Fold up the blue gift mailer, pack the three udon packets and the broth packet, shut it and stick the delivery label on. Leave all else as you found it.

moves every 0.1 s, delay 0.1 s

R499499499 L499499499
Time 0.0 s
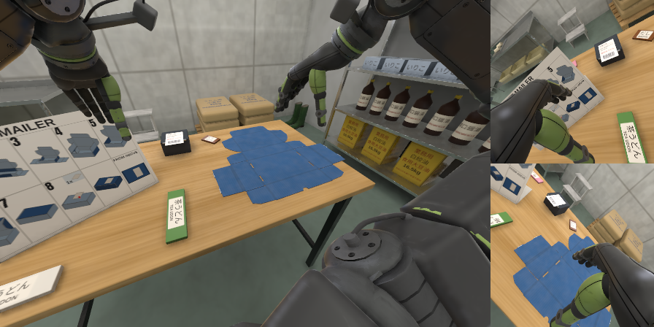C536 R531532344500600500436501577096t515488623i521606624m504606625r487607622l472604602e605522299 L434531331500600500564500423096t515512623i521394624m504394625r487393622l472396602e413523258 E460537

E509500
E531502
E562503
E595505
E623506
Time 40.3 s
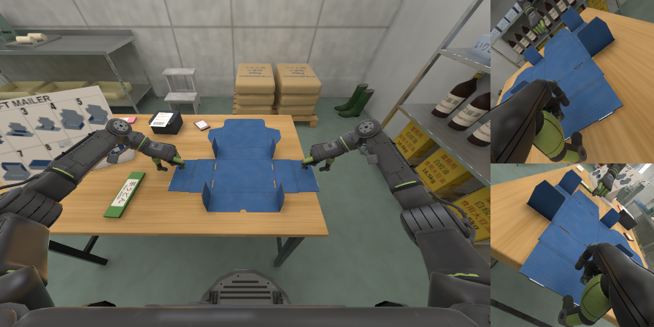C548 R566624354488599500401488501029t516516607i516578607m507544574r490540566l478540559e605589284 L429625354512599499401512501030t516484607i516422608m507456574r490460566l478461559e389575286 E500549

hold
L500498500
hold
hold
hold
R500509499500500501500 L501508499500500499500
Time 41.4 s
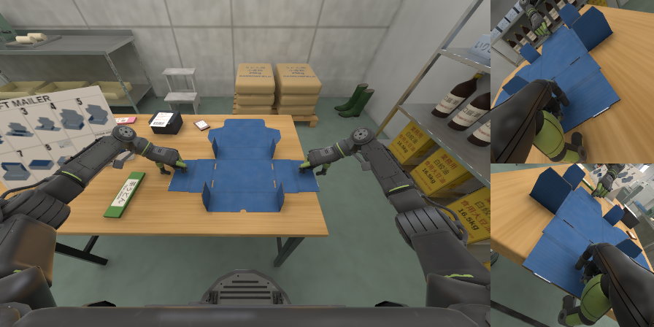C548 R565632354486599500401486501029t516516607i516578607m507544574r490540566l478540559e603591283 L430631355514599500401514501030t516484607i516422608m507456574r490460566l478461559e390578286 E500549

R499500499500500503500 L514505498500500500500
R497499500500500507500 L514504498
R495498500500500511500 L510503498
R493497500500500512500 L505501498
R489496499 L504500498t500499500
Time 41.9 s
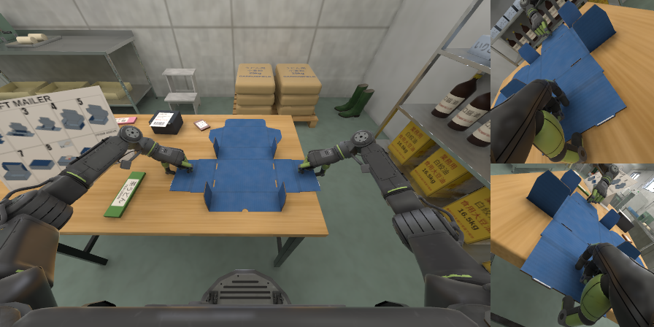C548 R564632354477597500403477501030t516516607i516578607m507544574r490540566l478540559e602593283 L435631355513599500401513500031t516485607i516422608m507456574r490460566l478461559e391579287 E500549

R485495499500499499500 L504498498t500498499
R485492499500499492500 L504496498
R488488500500500490500t499504499 L505493498t499496498
R492487499501500493500t499505498 L505490498500501497500t498494497
R495488499501499496500t499506498 L506487498t498493497
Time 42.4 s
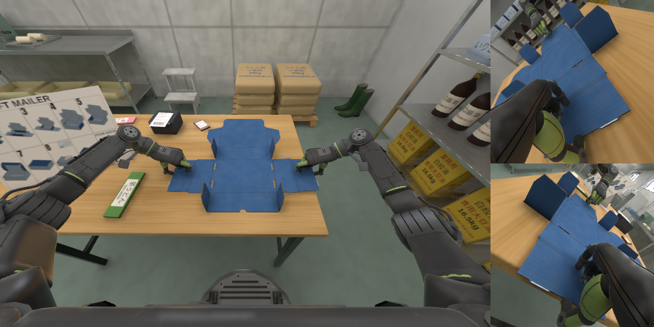C548 R561629354481598500402481501034t517512608i516578607m507544574r490540566l478540559e602592284 L434630355513599500401513500035t517488609i516422608m507456574r490460566l478461559e390578286 E500549

R494488499500499497500t499507498 L507486499500500500500t498493496
R491487499500500496500 L510485499500500502500t498493496
R487485499500500496500t498506498e500492506 L513483499500501503500t498493496e500490505
R484482499500499496500 L518482499500501504500
R481483500500499496500 L522482499500501504500
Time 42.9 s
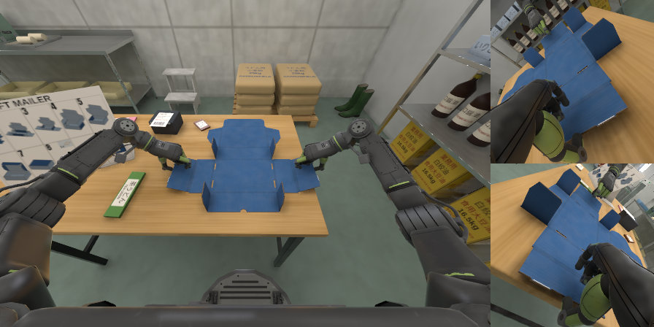C548 R560623354489599501401489501031t516515607i516578607m507544574r490540566l478540559e603589285 L435623355511599500401511500031t516485607i516422608m507456574r490460566l478461559e389575287 E500549

R481485500499500495500 L521485499500501505500t499498499
R483484500500501495500 L517484499500500505500t501503501
R481485498500500496500t501499500 L518485498500500504500t501505502
R479488498500500497500 L520488498500500503500
R479492499500500497500t501498500 L521492499500500502500
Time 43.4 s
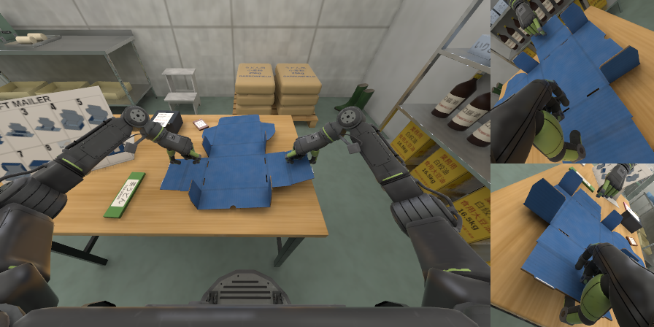C548 R550615354498600500400498501026t515520606i516578607m507544574r490540566l478540559e600587290 L445615354502600500400502501028t516482606i516422608m507456574r490460566l478461559e391572290 E500549

R486495500t500498501 L513496499
R498498499500500500500t500498501 L502498499
R518503499500500502500t500498501 L482502499501500498500
R534506498501500504500t500498500 L466506499501500496500
R538502498501500506500 L463503499500500495500
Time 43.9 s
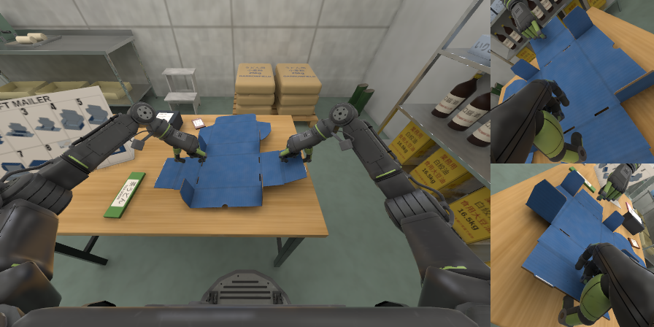C548 R547614354499600500400499501029t516517607i516578607m507544574r490540566l478540559e599586291 L448614354501600500400501501030t516484607i516422608m507456574r490460566l478461559e392571291 E500549

R532494499500500507500 L469494500500500493500
R526479499500500509500 L475479499500500491500
R519467499500500510500 L481467499500500490500e493489497
R511474499500500507500 L489474499500500494500
L496490499
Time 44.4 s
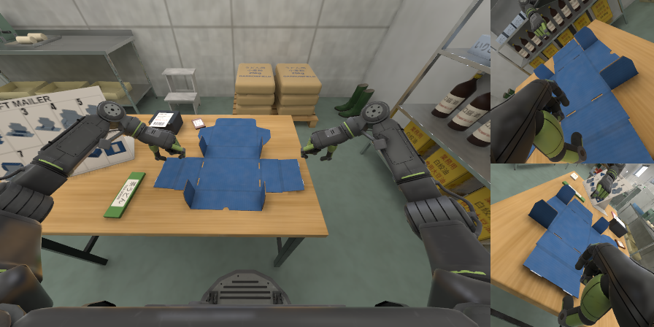C548 R562607354485599500401485501030t516516607i516578607m507544574r490540566l478540559e606584286 L432607354516599500401516501030t516484607i516422608m507456574r490460566l478461559e387570286 E500549

hold
hold
R500499499
hold
hold
L500500498
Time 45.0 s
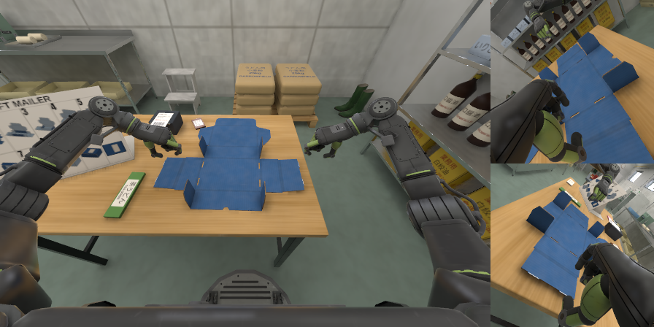C548 R563605354482598500402482501030t516516607i516578607m507544574r490540566l478540559e606583287 L432605355517598500402517501030t516484607i516422608m507456574r490460566l478461559e386569286 E500549

hold
hold
hold
R481520500500501495500 L474517505500501502500
R465540500500502490500 L452536510500502503500
R468548500500502490500 L457548509500502502500
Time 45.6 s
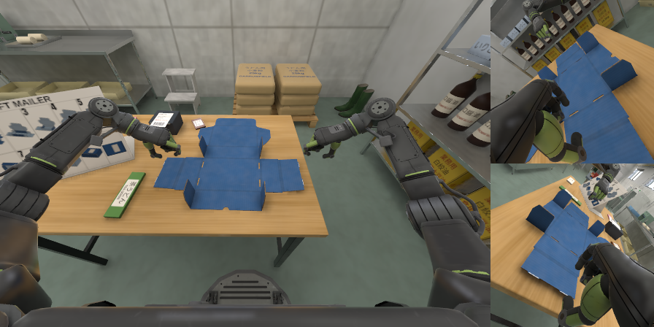C548 R560608354485599500401485501030t516516607i516578607m507544574r490540566l478540559e604584287 L427608356516599500401516501030t516484607i516422608m507456574r490460566l478461559e386569287 E500549

R483543500500501492500 L477548504
R494535498500500494500 L492537500
R499525498500500495500 L500523499
R501518498500500497500 L503514499
R500513499501500498500 L505511499
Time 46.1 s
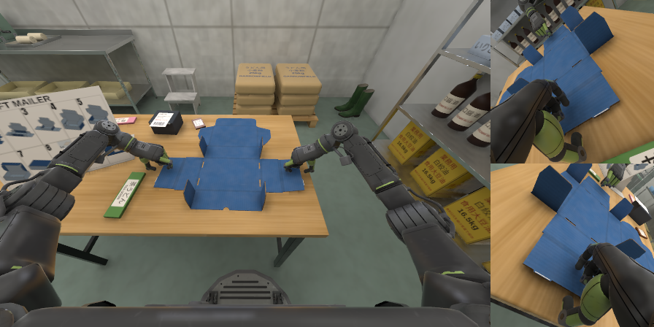C548 R552629354500600500400500503030t516516607i516578607m507544574r490540566l478540559e599592286 L415629358515599500401515503030t516484607i516422608m507456574r490460566l478461559e393575290 E500549

R500508499 L505507499
R501505499500500499500 L506505499
L509505499
Ri499502503 L513505498e499501500
L514505498
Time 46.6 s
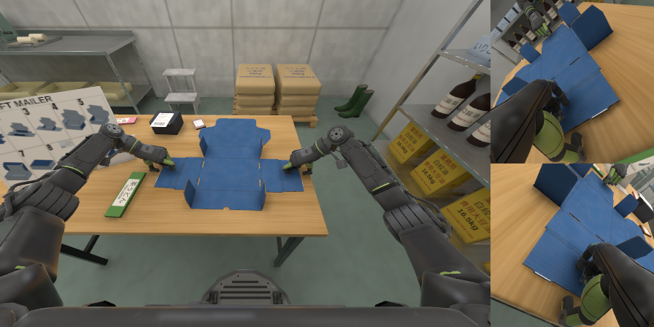C548 R552632355501600501400501503029t516516607i516576605m507544574r490540566l478540559e599593287 L417631359514599501401514503031t516484607i516422608m507456574r490460566l478461559e394577291 E500549

Ri499503504 L512505498
L509503498t501499500
Ri499504504 L508502498
Ri499506504 L507501499
Lt501497499
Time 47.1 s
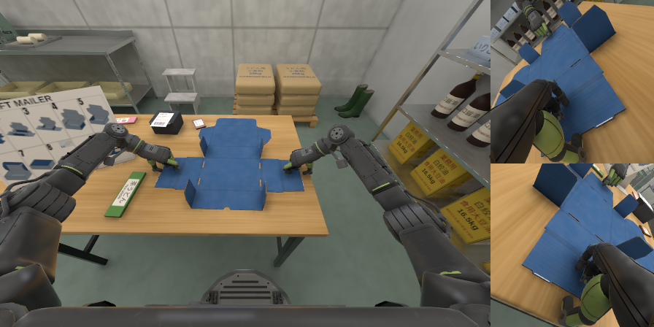C548 R552632355501600501400501503028t516516607i517575606m507544574r490540566l478540559e599592287 L420631358513599501401513502032t516486607i516422608m507456574r490460566l478461559e393576290 E500549

Ri498507504
Ri498508504
Lt500497499
Ri498509504 L506502498
R498505499499500500500i498510504 L506503498t500496499
R495505499499500502500 L506504498
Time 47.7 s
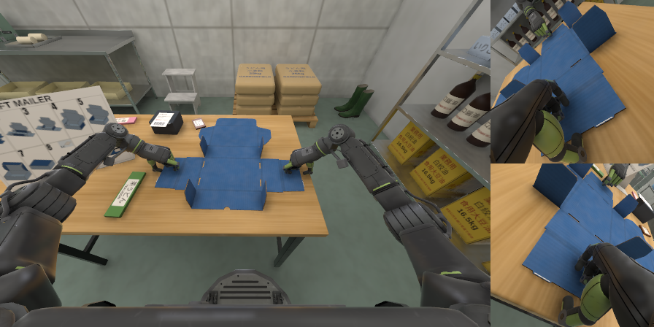C548 R552632355500600501400500503029t516516607i516575607m507544574r490540566l478540559e599592287 L420631358513599500401513503031t516485607i516422608m507456574r490460566l478461559e393576290 E500549

R492505499500500504500i498511504 Lt501496499
R491505499500500505500 L507505499
R490503499500500507500
R490502499500500508500t500501500 L508504498
R491498499500499506500i500500502 L509499498
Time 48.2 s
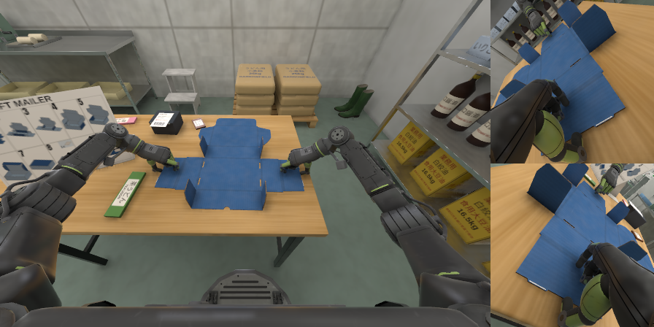C548 R548631355490600501401490503036t516514607i515585610m507544574r490540566l478540559e598594287 L420631359513599501401513502031t516484607i516422608m507456574r490460566l478461559e393576290 E500549

R491493498t500506499i501491499m500499499r500500499l501500499 L509493498
R492489498500499503500t500507499i502489498m500500497r500500497l501500498 L508489499499501497500t501495498
R493485498500500504500m500500497 L507485499
R493484498500500501500m500500497l500500498 L509484498500500499500
R492486498500499498500r500501498 L510486498500500502500t499494497
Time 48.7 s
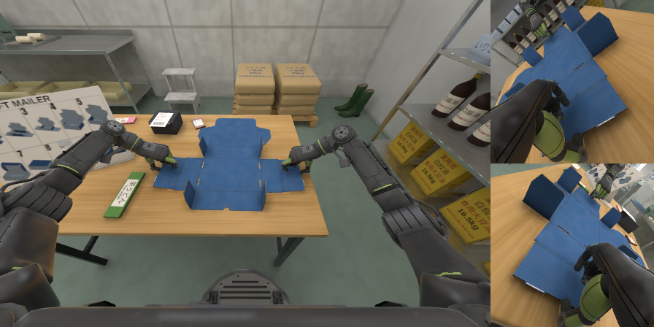C548 R547627354486599500401486504033t517512609i516575609m507544571r490540563l479540557e598594286 L420627357514599500401514503031t517485608i516422608m507456574r490460566l478461559e392575289 E500549

R492492498t499505497i499503499m500500504r500500502l500500502 L509492499
Rt499505497r500500502l500500502
R494499499t499506497 Lt499496498
Rt499507496i500501499r500500502l500500501
R493498499500500501500 L508499499
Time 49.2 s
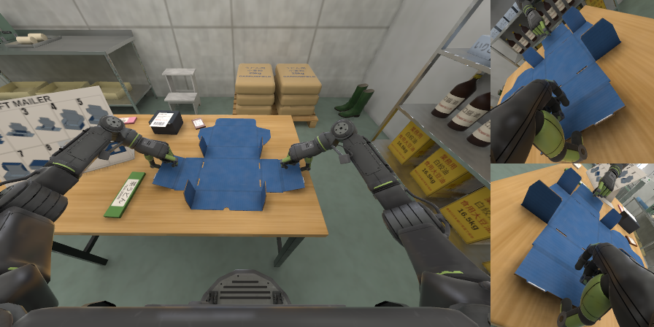C548 R547624355489599500401489503033t516513608i516578608m507544575r490540565l479540559e598592287 L421624358512599500401512502029t517483606i516422608m507456574r490460566l478461559e391574289 E500549

R489492499500500500500t499507496 L511492499500501501500t498497499
R483485499500499498500t499507496e497493508 L516486499500501503500
R478483499500499497500 L520484499500500504500t498498499
R477485499499499496500 L522485499500500504500
R476489499499499496500 L523487499500501504500
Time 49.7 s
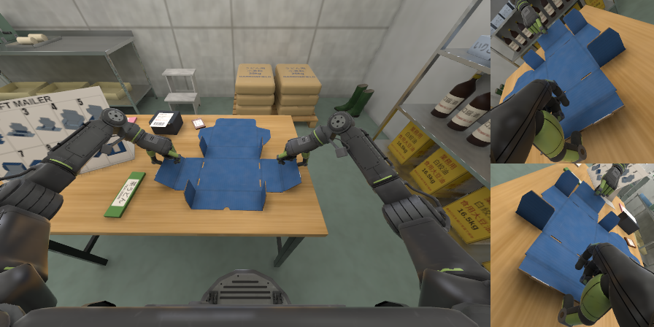C548 R542617355494600501400494503027t516519606i516578607m507544575r490540566l479540559e598590290 L425618358506600500400506502029t516483606i516422608m507456574r490460566l478461559e390572289 E500549

R477491500499499497500 L523489500500501504500
R477493500500500497500t499499499 L524491499500500503500t499499500
R478493500500500498500t499497500 L524492498500500502500t499500500
R486494499 L516495498t499501500
R498498498t499496500 L504498499t500501500
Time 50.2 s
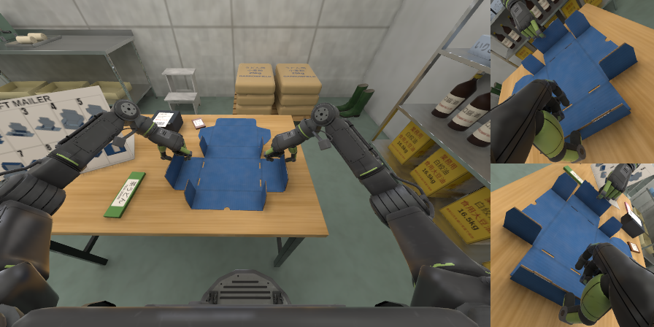C548 R531613355500600500400500503026t516520605i516578607m507544575r490540566l479540559e592587295 L437613357500600500400500503028t515482606i516422608m507456574r490460566l478461559e391570290 E500549

R517503498500500502500t499497500 L484503499500500498500t500501500
R534506498500500504500t500496500 L467506500500500496500t500501500e494499494
R538503498501500506500 L464503500500500494500e494497495
R533495498501500507500t501497500 L468494500500500493500t500501500
R526478498500500509500t501498500 L475478500500500492500
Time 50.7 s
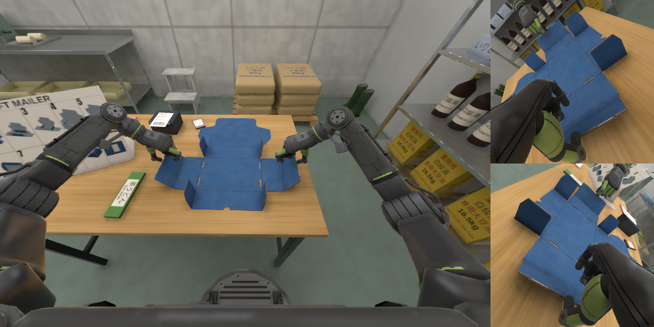C548 R543614354493600501400493503030t515516607i516578607m507544575r490540566l479540559e597588291 L424615357507600500400507503029t515483607i516422608m507456574r490460566l478461559e389569289 E500549

R520466498500500510500t501500500 L481466499499500491500t501501500
R511474499 L490474499500500493500
R504490499500500502500 L497490499
hold
hold
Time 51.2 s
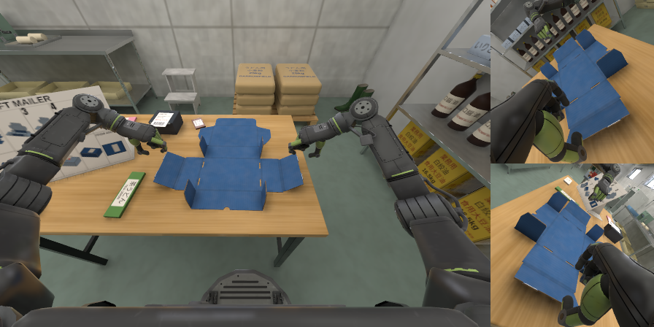C548 R550604354483599501402483503030t516516607i516578607m507544575r490540566l479540559e602585289 L418605358518598500402518503030t516484607i516422608m507456574r490460566l478461559e388567289 E500549

hold
Lt500502504i499497505
Lt503509512i498489514
Lt500518516i499479515
Lt499524511i501478509
Lt499518505
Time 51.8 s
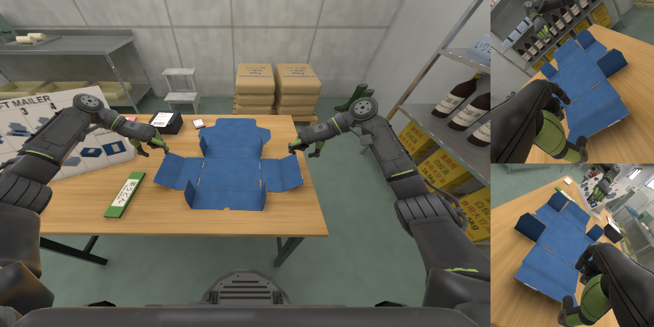C548 R550604354483599501402483503030t516516607i516578607m507544575r490540566l479540559e602586289 L418605358518598500402518503046t518493619i514409622m507456574r490460566l478461559e388567289 E500549

Lt500510500i501495500
Lt499504499i500499500
hold
hold
Rt500498504i499503506
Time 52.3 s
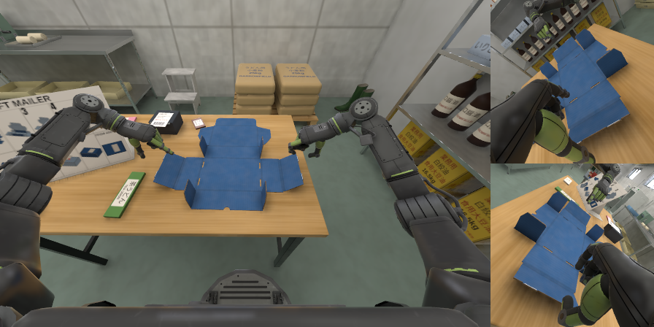C548 R550604354483599501402483503030t516516607i516578607m507544575r490540566l479540559e602585289 L418605358518598500402518503072t516512623i515394624m507456574r490460566l478461559e388567289 E500549

Rt503491512i498511514
Rt500482516i499521516
Rt498476511i500522509
Rt499482504
Rt499490500i501505499
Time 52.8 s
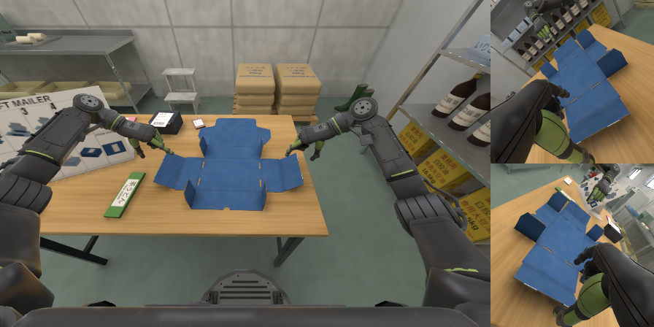C548 R550604354483599501402483503059t516498623i514601624m507544575r490540566l479540559e602586289 L418605358518598500402518503073t515513623i515394624m507456574r490460566l478461559e388567289 E500549

hold
hold
hold
hold
hold
R507502498500500510500t500509501i500491502 L492504498499500490500t500491502i500504502
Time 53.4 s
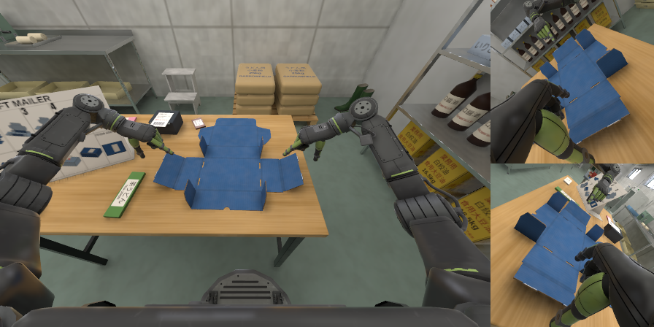C548 R550604354483599501402483503072t515488623i515605623m507544575r490540566l479540559e602586289 L418605358518598500402518503073t515513623i515394624m507456574r490460566l478461559e388567289 E500549

R514505497501500520500t500512503i500486504m500500499r500500499 L485508498499500481500t500485502i500510502
R514507498501500520500t500507501i500491502r499500500 L486509498500500481500t500483501i500512501
R511505498501500516500t500510500i500491500 L489507498500500485500t500493501i500509501
R509504498501500513500t500516501i501485501m500500498r500500499l500500499 L490506499499500487500t500490501i500513501m500500499r500500499l501500499
R509504497500500513500t500503499i500498499m500500501r501500500l500499500 L492504499499500488500t500494500i500507500m500501500r499500500l501500500
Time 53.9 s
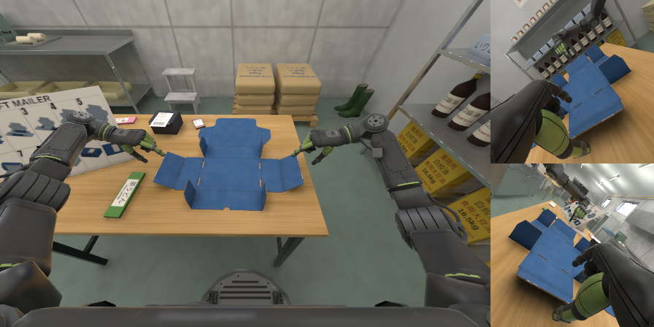C548 R554606354455589502411455502050t516502625i515590626m507544574r490540566l478540559e603591284 L412609357545589499411545502050t515497625i515408626m507456574r490460566l478461559e393570292 E500549

R508504498500500513500t500507499i500493499 L497501497500500493500t500492499i500508499e533484529
R508505498501500514500t499504499 Lt500494499i500507499e519489516
R508504497501500513500t500502500i500500499 Lt500489499i500512499m500500499r500500499l500500499
R505503497500500509500i500499500 L501499498500500500500t500497500i500503500m499500500r501500500l500501500
R502500499t500503500i500497500
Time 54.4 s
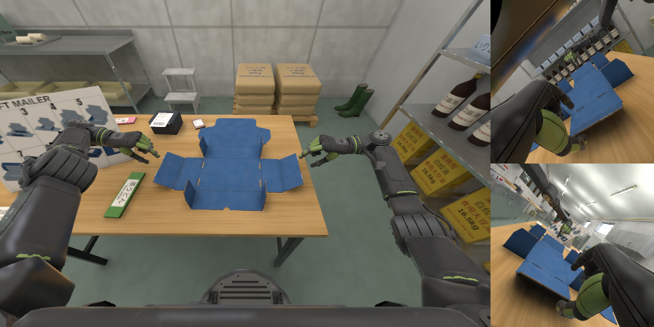C548 R557609353435576502424435502038t515510625i515583625m507544575r491540566l478539559e601595282 L411609357553585499415553502028t515483624i515424625m507457574r490460566l479461559e405565303 E500549

Rt500503500 L500499498r500500501l500500501
Rt500503500
R500499499500500500500t500507499i500492499m500500499 Lt500499500i500502500
R499502499500500501500t500499500i500499500 L500503498502499499500t500496500i500505500m501500500r500500499e489510490
R499506498500499502500t500504500i500496500 L498505496505496496500t500498500i500501500r500500499
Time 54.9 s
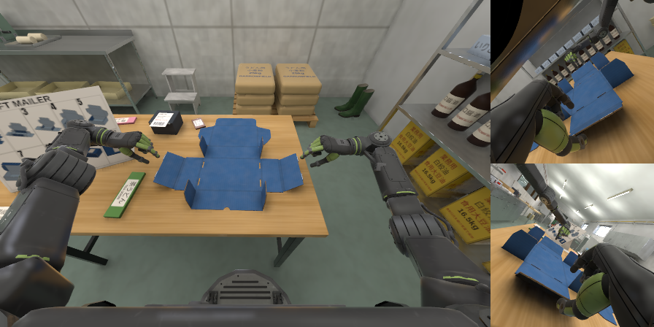C548 R557609353434575502425434502029t515516624i515575625m507544574r491540566l478539559e600596282 L411610357553585499415553502030t515484624i515422625m506457574r490460566l478461560e404565302 E500549

R498508498500499502500t500505500i500495500 L496506495507495495500t500494499i500505499l500500499
R498507498500500502500t501522496i502479496m500500498r499500498l501501498 L495505494508495494500t499500500i500499500r500500501l501500500
R499508498500500502500t500501500i500499500m500500501r499500500l501500500 L497506496508494494500t499500500i500501500r500500501
R497508499t500505500i500497500m499500500r500500499 L499509496509492493500t500498500i500502500r500500501
R494507500t499494502i499508502m500500501r500500501 L503513496512490491500t501492499i501508499m500500498r500500498l500500498
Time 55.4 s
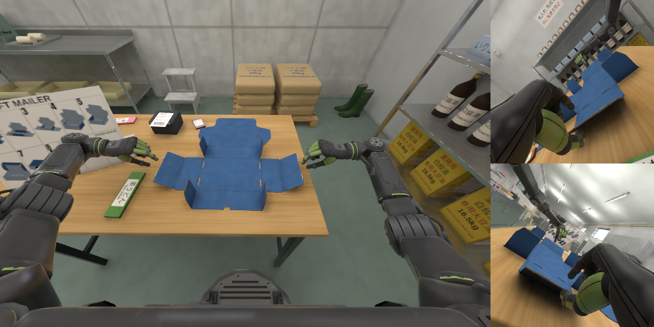C548 R557613353431572501428431501014t516525624i516566624m507544574r490540565l479539559e599597282 L409613356560578516421561502025t515481624i515425625m507457574r490460566l479461560e392576289 E500549

R491507499 L508514496510492492500t500497500i500503500m499500500r500500499l500500499
R490507499t499501500i499501500 L514512497505496493500t501486497i501513497m500500498r500500498l500500498
R486510500t500506499i500496499 L520511498t499498501i499502501m500500501r500500501l500500501
R481515500t501517496i501486497m500500498r500501498l500501499 L524513498500500498500t499498501i499502501
R480516499t500505500i500497500m500500501r500500501l500501500 L523512498t499501502i499499502e501508495
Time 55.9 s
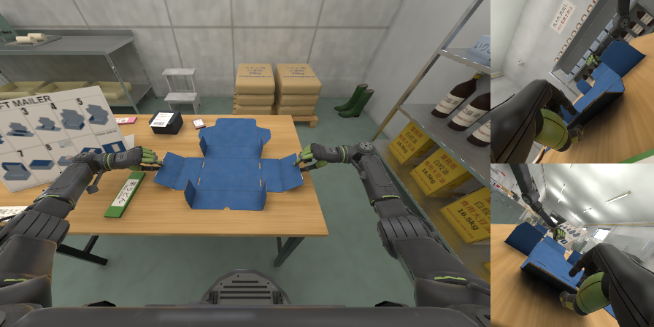C548 R550619353431572501428431501013t515527624i515567625m507544574r490540566l479539559e596600282 L416621356566569529428569502011t515471624i516435625m506457573r490460565l479461559e389586279 E500549

R483513499t500501501i500499501r500500501l500500501 L520511498t500497500i500504500e501505496
R489507499t500498502i500501502 L513506499t500495500i500505500
R496503499t500502501i500498501 L506502499t500494500i500506500
Rt500505500i500496500 Li500505500
Rt500506500i500495500 L501499499t500495500i501506500
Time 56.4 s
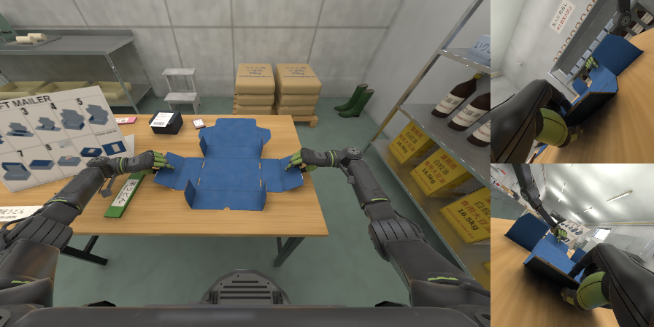C548 R544624353431572501428431501005t515533625i516562626m507544575r490540566l479539560e592603282 L423625355567568529428569502004t515467625i515439626m506457574r490460566l479461560e390589277 E500549

R500499499t500506500i500495500 Lt500495500i501506500
Rt500500499i501495500 Lt500495500i501506500
Rt500499499i501494500 Lt500495500i501506500
Ri501494500 Lt500497499i500505499
Rt500503499i500495499 Lt502480492i503520491m500500498r500500498l500500499
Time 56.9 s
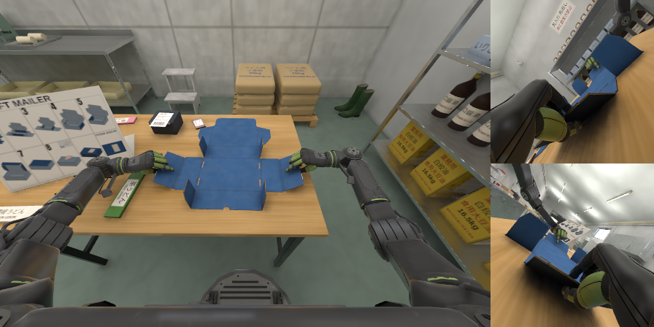C548 R544624353431572501428431501000t515535624i516555626m507544575r490540567l479539560e592603282 L424625355567568529428569502000t515462625i517446626m506457574r490460566l479461560e390589277 E500549

R504498497t502519494i503484492m500500498r500500498l500500498 L504498497499501500500t505466482i507533480m500500497r500500497l501500497
R510498493t504533485i506471482m500500497r500500497l501500497 L509498493497503500500t506459474i508539472m500500497
R517499487t506542476i509463473m500500497r500500497e513499490 L516499487494505501500m500500497r500500497l501499497
R523499483500499500500i507464474m500500497r500500497l501501497e517498487 L522499482492507501500t505459474i508539473m500500497r500500497
R527498481m500500497r500500497 L525498479490509500500t506459475m500500497l500500498
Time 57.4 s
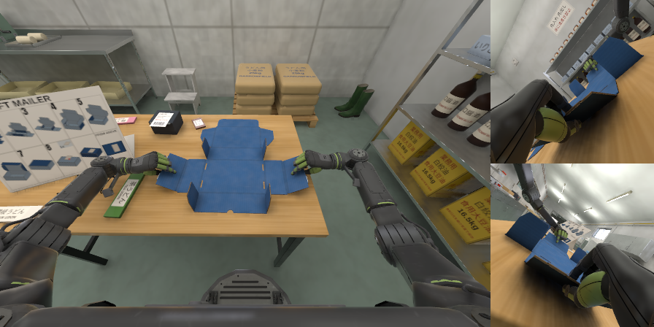C548 R549624349431572501428431501000t515538624i517550624m507544572r490540564l479539557e595603279 L429625352568570521428569501000t515460624i517448625m506456570r490460562l479460556e389589276 E500549

R528498481m500500497l500500498 L526498479490509500500m500500497r500500497l500500498
R524499483m500500497r500500497l500500498 L523499482491508500500
R518499487500499500500 L517499486493506500500i509539473m500500497r500499497l500499498
R511499492m500500497r500500497l500501498 L510499490495504500500
R505499497 L504499495
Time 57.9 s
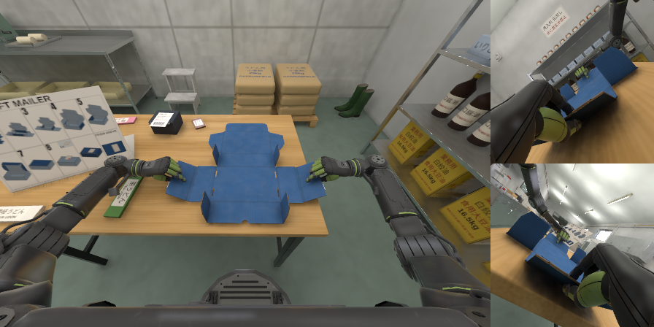C548 R560624341431572500428431500000t515539624i517550624m507544567r490541561l479540554e602602272 L440625342570572502428570500000t515460624i517448625m506455567r490459558l479459553e389590274 E500549

Rm500500497r500501497l500501498 Lm500500497r499499499l500499498
L500499499500501500500
hold
R497497499500500495500i508465475m500501498r500501498l500501499 L501497500500501503500m500500498r500498499
R492494499500500488500 L504493501500501507500
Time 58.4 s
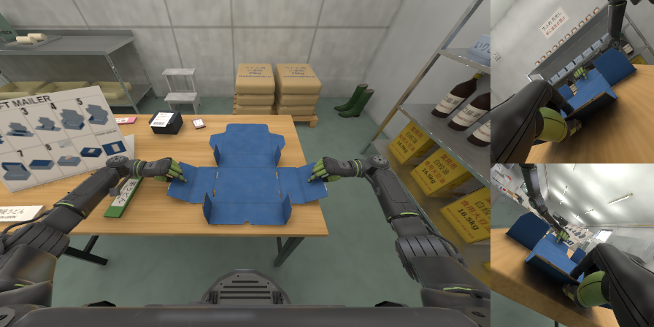C548 R561624341431573500427431500000t515539624i517550624m507544565r490542557l478541552e603602271 L441625342569572500428569500000t515460624i517448625m506454565r490458557l478458551e389590274 E500549

R486490500500500475500 L511489500500501519500
R481488500500500462500 L519487499499501536500
R476489499500500455500 L525488498500501547500e491462518
R474493499499499452500t506542475i508467477 L528491498500501551500
R473498500499499452500 L528496498500501551500i508536475
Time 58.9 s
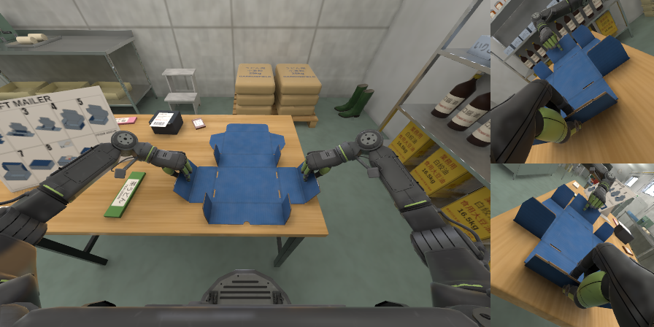C548 R555621341487599500401487500000t515537624i517548624m507546564r490543556l478542551e609594274 L446621342517598499402517501000t515461624i517450625m506453564r490457556l478458551e384579277 E500549

R474501500500500454500 L527500499501500548500
R476502500500500461500 L524502500501500542500
R479503499500500470500e469487533 L520504500501500533500
R485503499501500481500e480487522 L515503499501500521500
R491500499501500492500i507469478e491492511 L510500498500500509500
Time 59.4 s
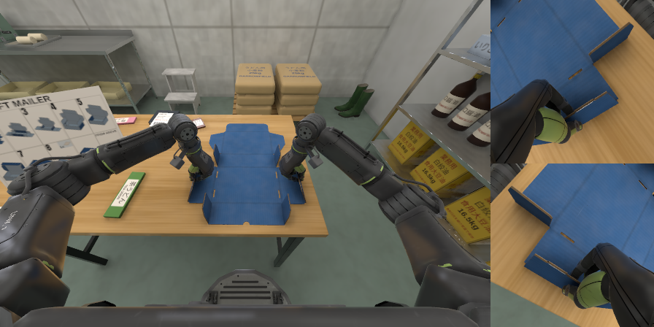C548 R548622341556583499417556500000t515536624i517547623m507546564r490543556l478542551e596585294 L453622342444583500417444501000t515463625i517452624m506454564r490457556l478458551e400569299 E500549

R496492498500500503500 L505492498500500497500t506456474i508534477
R500482498500499513500 L500481498500501487500
R499474498500499517500 L501473499500501484500
R494471499500500515500 L506470499500500486500
R487472500500500509500e499489506 L513471499500500491500
